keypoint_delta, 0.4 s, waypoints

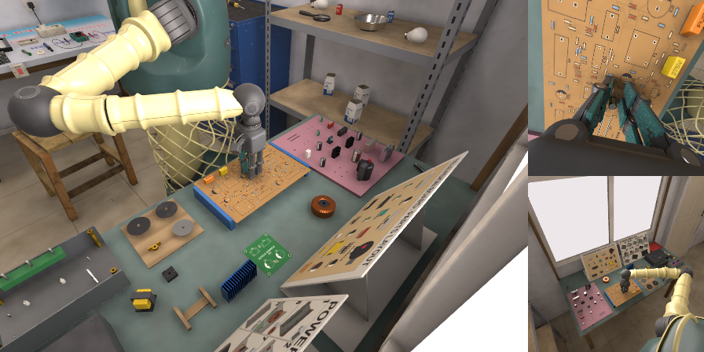R -41 578 663, 0 100 0, -68 0 73, 21. Base. Camera 629, 0 68 74, 100 0 0

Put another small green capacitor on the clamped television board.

R502473500 B500500500
